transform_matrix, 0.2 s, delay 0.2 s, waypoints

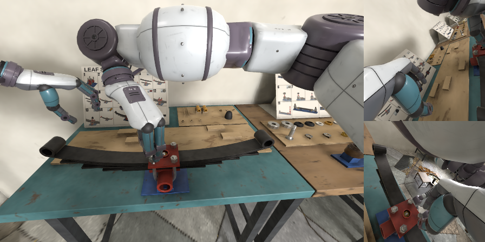R 541 55 147, 0 0 -100, -84 -54 0, 15, tips 22 33 153, 23 85 155, 9 54 89. L 719 298 171, 17 -20 -96, -63 73 -26, 57, tips 21 -19 153, 30 -97 155, 6 -96 155. Base. Head -4 31. Camera 271 -6 391, 85 -6 -52, -7 -100 0
right matrix: 0.539 -0.843 -0.001 0.541 -0.842 -0.539 0.005 0.055 -0.004 -0.002 -1.000 0.147; gripper: 0.015; thumb: 0.022 0.033 0.153; index: 0.023 0.085 0.155; middle: 0.009 0.054 0.089
left matrix: -0.758 -0.629 0.172 0.719 -0.652 0.732 -0.199 0.298 -0.001 -0.263 -0.965 0.171; gripper: 0.057; thumb: 0.021 -0.019 0.153; index: 0.030 -0.097 0.155; middle: 0.006 -0.096 0.155
base: 0.000 0.000 0.000
head: -0.070 0.542

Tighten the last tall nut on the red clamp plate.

right matrix: 0.566 -0.824 -0.002 0.541 -0.824 -0.566 0.002 0.053 -0.003 0.000 -1.000 0.148; gripper: 0.028; thumb: 0.021 0.020 0.154; index: 0.024 0.097 0.157; middle: 0.008 0.056 0.107
left matrix: -0.758 -0.629 0.170 0.718 -0.652 0.732 -0.198 0.298 0.000 -0.261 -0.965 0.170; index: 0.030 -0.098 0.154
